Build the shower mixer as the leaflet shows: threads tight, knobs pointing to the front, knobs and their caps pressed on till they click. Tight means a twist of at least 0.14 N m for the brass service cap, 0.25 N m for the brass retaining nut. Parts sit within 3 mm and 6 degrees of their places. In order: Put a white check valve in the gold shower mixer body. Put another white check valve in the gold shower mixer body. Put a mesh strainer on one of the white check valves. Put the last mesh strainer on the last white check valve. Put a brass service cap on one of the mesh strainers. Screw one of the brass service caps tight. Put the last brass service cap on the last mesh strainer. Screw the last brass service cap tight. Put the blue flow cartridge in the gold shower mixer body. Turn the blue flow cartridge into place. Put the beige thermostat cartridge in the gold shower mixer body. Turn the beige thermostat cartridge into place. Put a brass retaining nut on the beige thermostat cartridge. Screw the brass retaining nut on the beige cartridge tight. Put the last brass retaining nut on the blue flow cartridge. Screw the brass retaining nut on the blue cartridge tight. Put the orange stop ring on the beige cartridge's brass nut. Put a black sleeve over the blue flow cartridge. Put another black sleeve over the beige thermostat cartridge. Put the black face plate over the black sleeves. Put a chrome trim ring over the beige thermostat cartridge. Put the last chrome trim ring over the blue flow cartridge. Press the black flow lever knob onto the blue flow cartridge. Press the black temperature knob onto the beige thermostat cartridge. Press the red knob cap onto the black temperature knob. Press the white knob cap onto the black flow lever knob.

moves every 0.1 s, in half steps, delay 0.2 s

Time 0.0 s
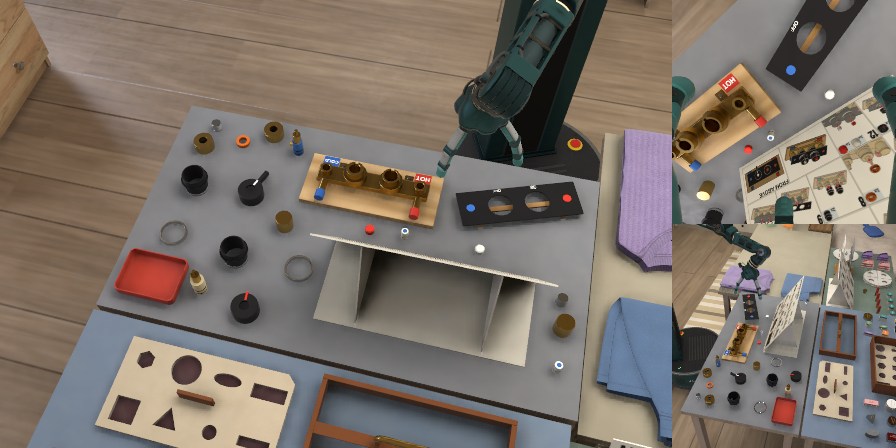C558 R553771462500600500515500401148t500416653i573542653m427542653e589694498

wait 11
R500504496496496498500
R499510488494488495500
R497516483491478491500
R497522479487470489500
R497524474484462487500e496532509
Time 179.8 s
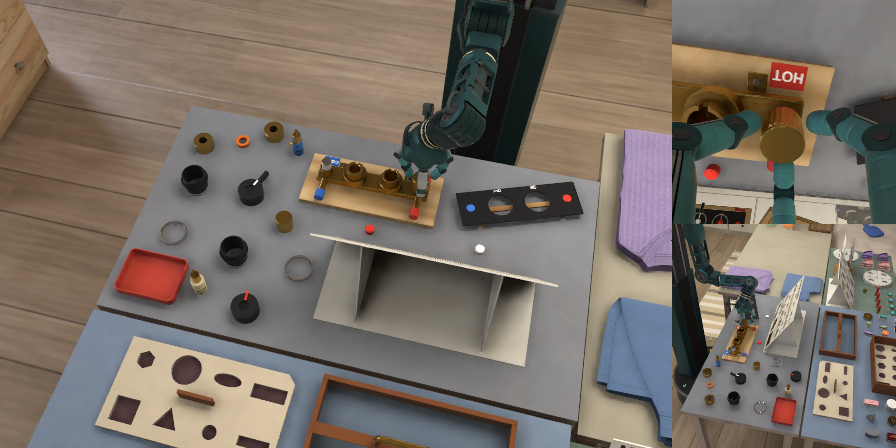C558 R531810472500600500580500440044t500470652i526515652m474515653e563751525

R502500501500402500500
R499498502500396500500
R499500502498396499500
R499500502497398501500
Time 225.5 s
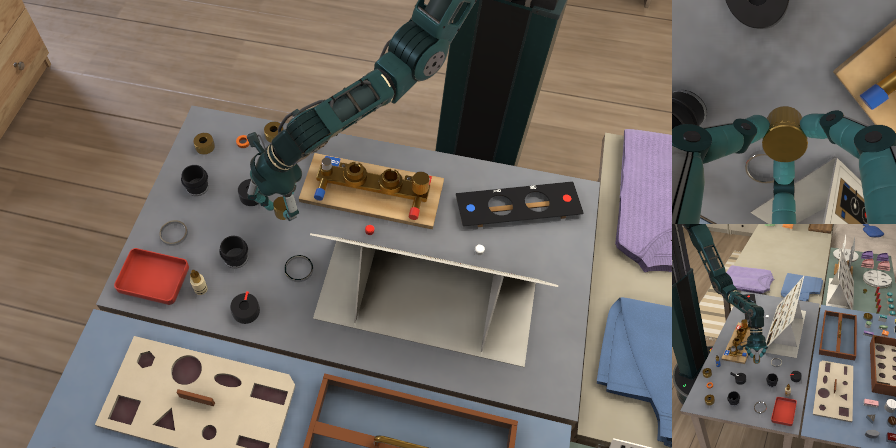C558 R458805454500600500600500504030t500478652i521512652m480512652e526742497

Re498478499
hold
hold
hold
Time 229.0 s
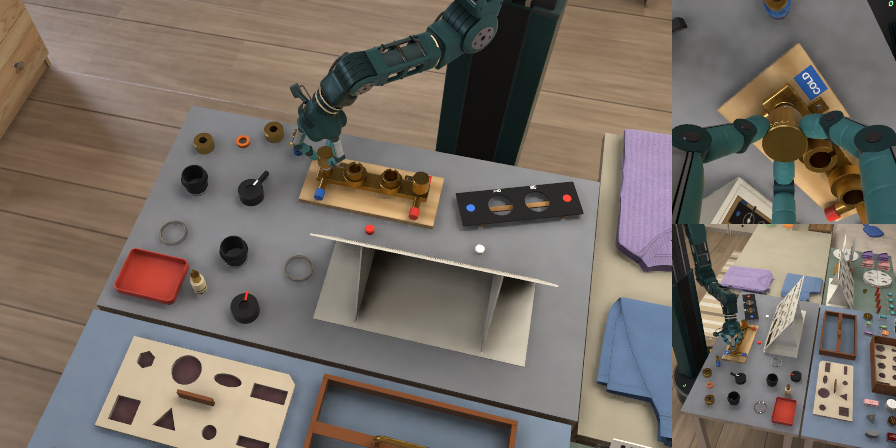C558 R480804485501600500599499512030t500478652i520512652m480512652e553750522

R500508500i486489493m514490493
R500508500i486489493m514490493
R500508500i486489493m514490493
R500508500i486489493m514490493
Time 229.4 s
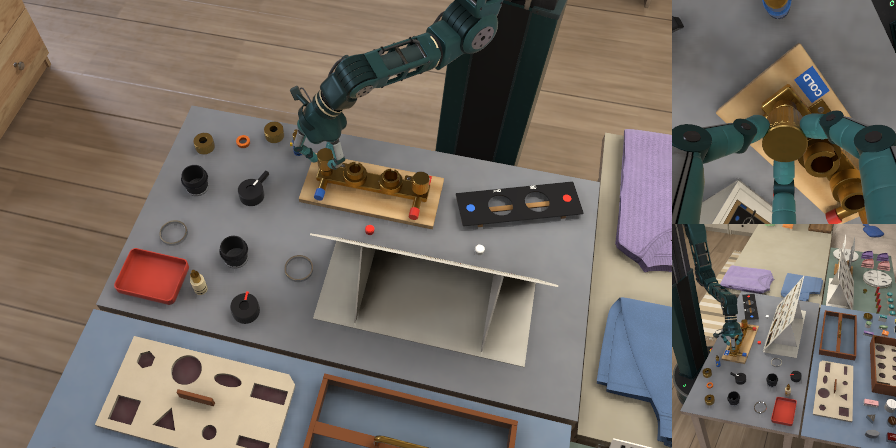C558 R480806485501600500599499512030t500478652i520512652m480512652e553750522

R500508500i486489493m514490493
R500508500i486489493m514490493
R501506498i486489493m514490493
R501506498i486489493m514490493
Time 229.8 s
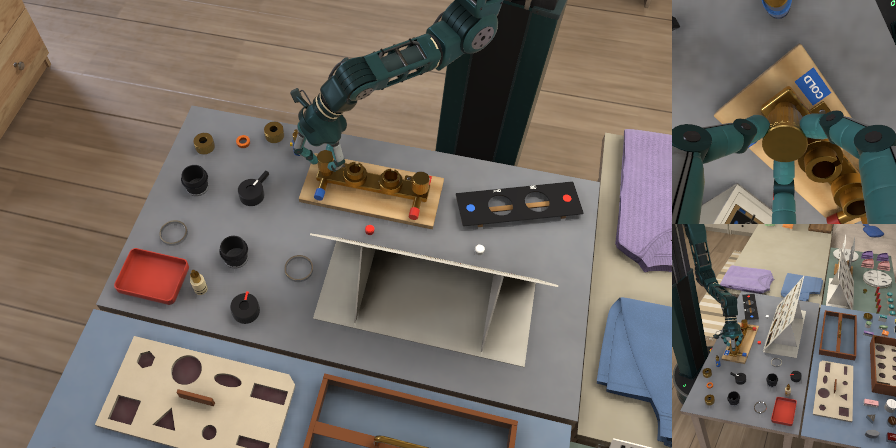C558 R480808485501600500599499512030t500478652i520512652m480512652e553750522

R502508501i486489493m514490493
R502508501i486489493m514490493
R500508500i486489493m514490493
R500500500i486489492m514490493
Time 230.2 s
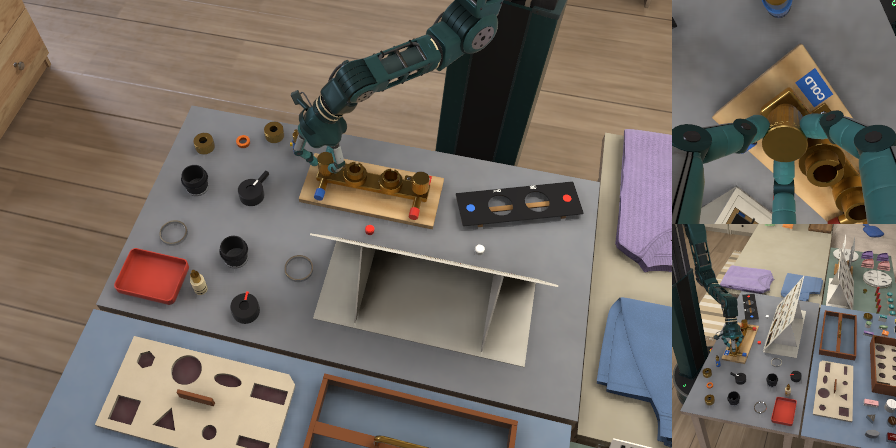C558 R480809485500600500599500512030t500478652i521512652m480512652e553750522

Ri486489492m514490493
Ri486489493m514490493
Ri486489493m514490493
Ri486489493m514490493
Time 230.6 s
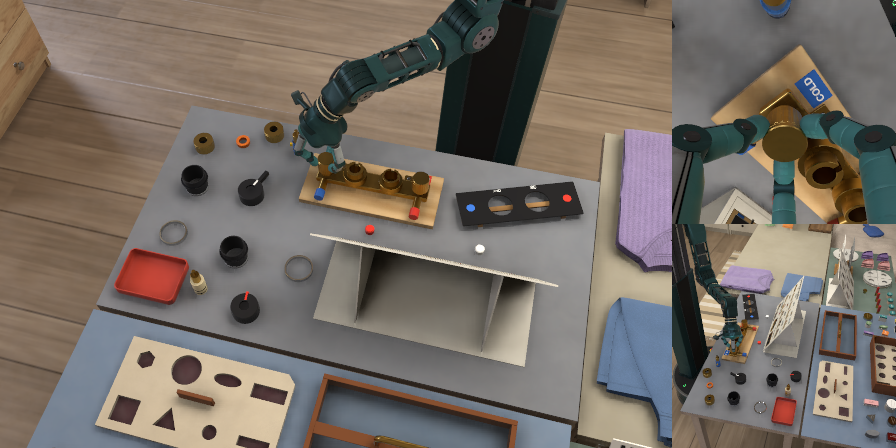C558 R480809485500600500599500512030t500478652i521512652m480512652e553750522

Ri486489493m514490493
Ri486489493m514490493
R501500498i486489493m514490493
R501502498i486489493m514490493
R501502498500510500500i486488492m513490493
R501502498500528500500i486488492m513490493
R501502498500540500500i486488492m513490493
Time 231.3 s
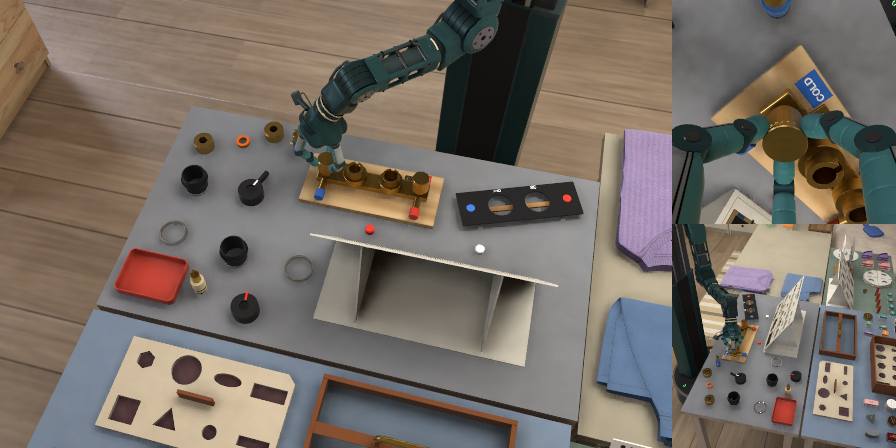C558 R480809485500600500599500512030t500478652i521512652m480512652e553750522

R501502498500544500500i486488493m513490493
R501502498500546500500t500512495i486488493m513490493
R501500498500546500500i486488493m513490493
R501500498500544500500i486488492m513490493
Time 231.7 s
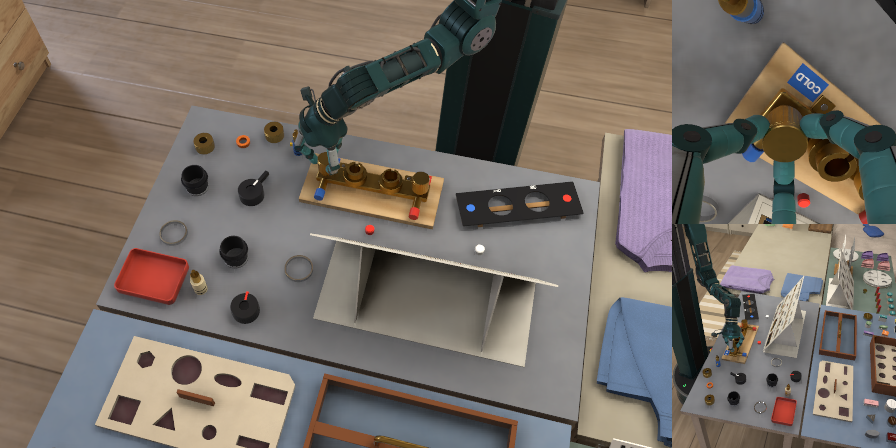C558 R480810485500600500599500484030t500478652i521512652m480512652e552749520

R502500496501544498500i486488492m513490493
R502500496501546498500i487488492m513490493
R499500497500546500500i487488492m513490493
R501500498500544500500i487488493m513490493
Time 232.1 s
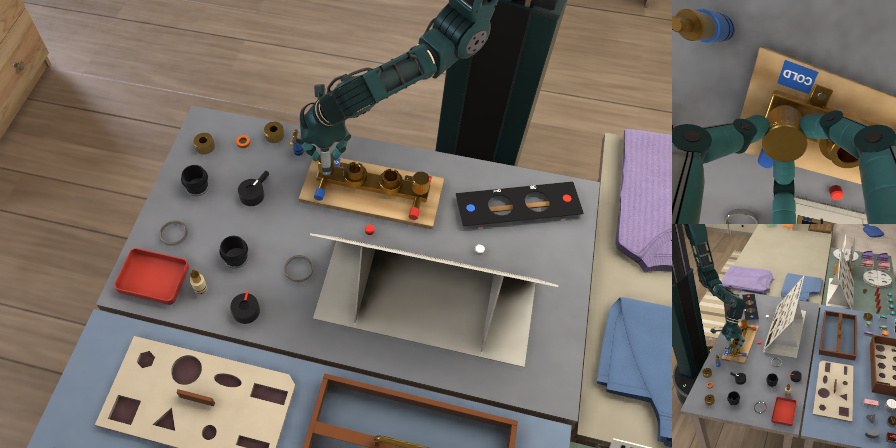C558 R480809485500600500589500454030t500478652i521512652m480512652e549748517

R501500498500544500500i487488493m513490493
R499500497500546500500i487488493m513490493
R499500497501546498500i487488493m513490493
R499500497501544498500i487488493m513490493
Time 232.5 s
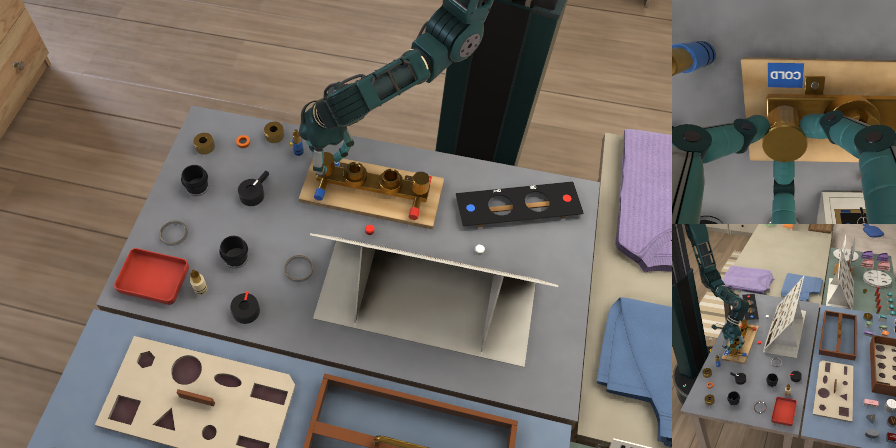C558 R480810485500600500570500428030t500478652i521512652m480512652e545747513

R500500496500544500500i487488493m513490493
R500500496500544500500i487488493m513490493
R499500497500544500500i487488493m513490493
R499500497500546500500i487488493m513490493
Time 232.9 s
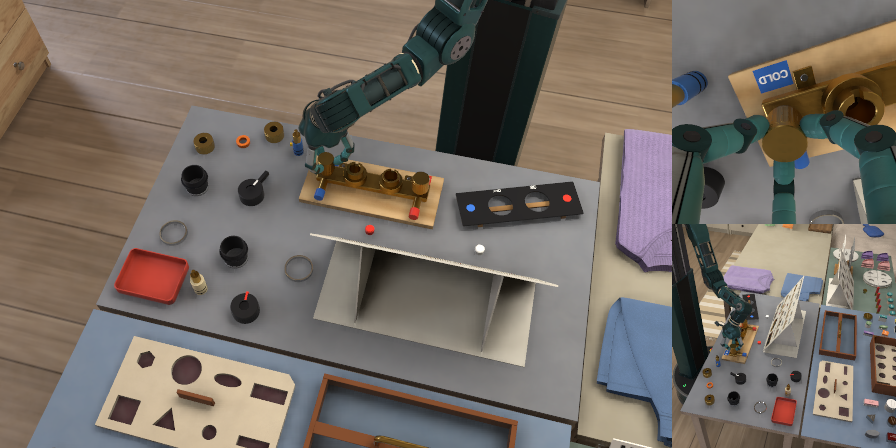C558 R480810485500600500543501410030t500478652i521512652m480512652e540745510

R499498497498546499500i487488493m513490493
R499498497498534499500i487488492m513490493
Ri487488493m513490493
R499500497500504500500i487488492m513490493
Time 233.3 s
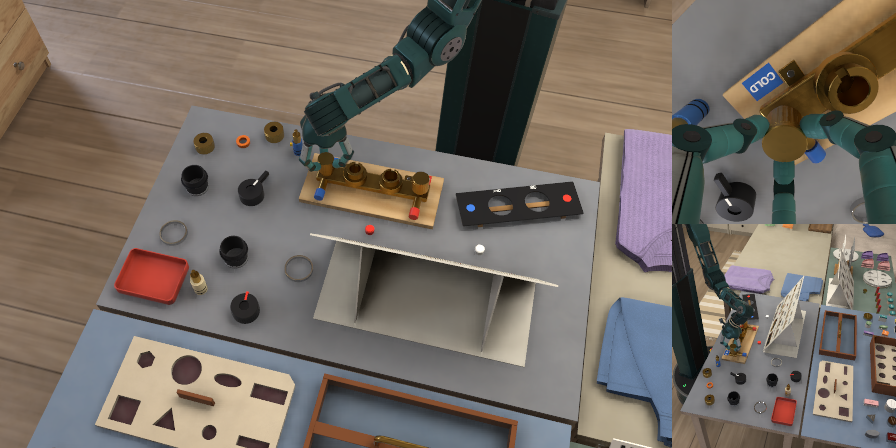C558 R480809485500600500513500401030t500478652i521512652m480512652e535742507

Ri487488492m513490493
Ri487489493m512490494
Rt500506497i494494497m506495497
Rt500499500i500500501m500500501
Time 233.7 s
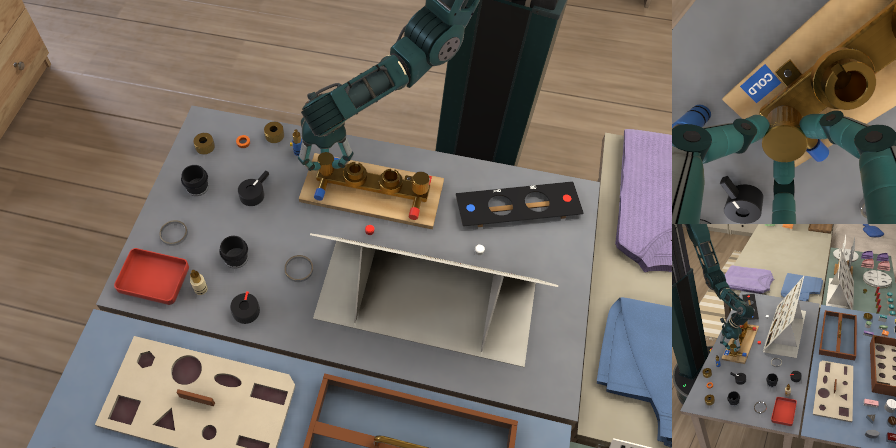C558 R480810485500600500509501400031t500477652i521512652m479512652e534742506

Ri501501500m499500500
Rt500499500i501501500m499501500
Rt500499499i502501499m498501499
R501500498t500497500i503502500m497502500
Rt500496500i503502500m497502500
Ri502501500
hold
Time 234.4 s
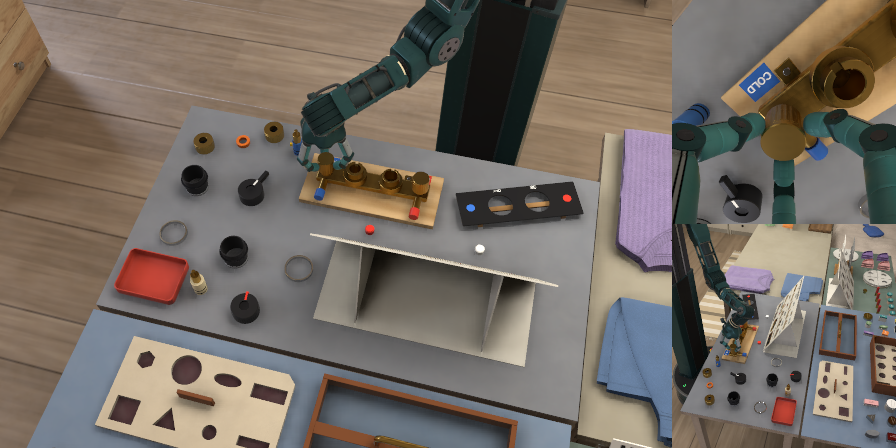C558 R480809485500600500509500400038t500473652i524514652m477513652e534742506

Rt500499500m499501500
R500500500500478500500i501500500
R500500500500442500500m499501500
R500500500500416500500
R502500501500408500500
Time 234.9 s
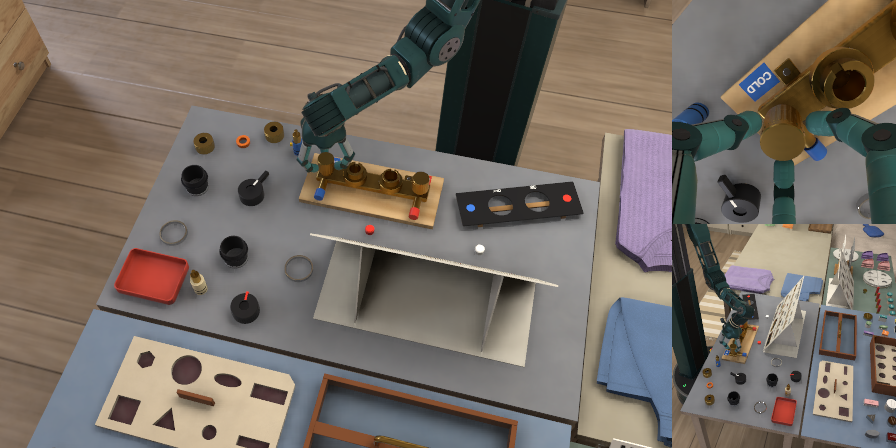C558 R480809485500600500515500401042t500470652i525515652m475514652e535742506

R502500501500408500500
R502500501500410500500
R500502500500410500500t500499500
R500502500500408500500
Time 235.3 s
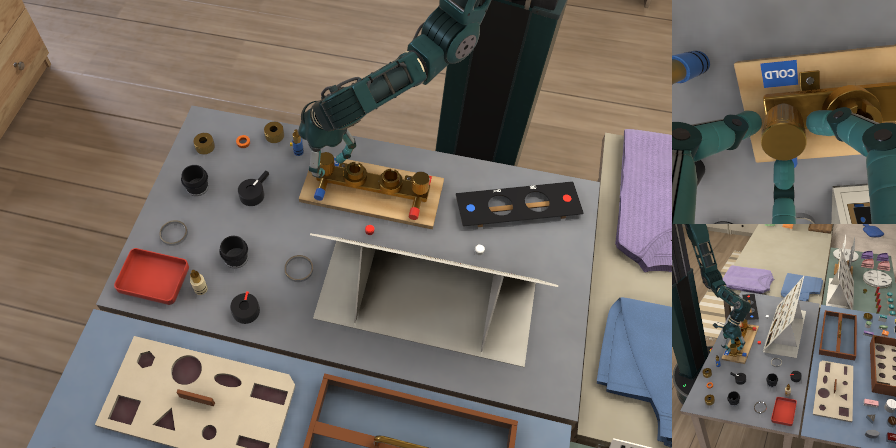C558 R480809485501600500570500428043t500470652i526515652m474515652e544747513

R499500502499408502500
R501498503499410502500
R499498502499432502500
hold
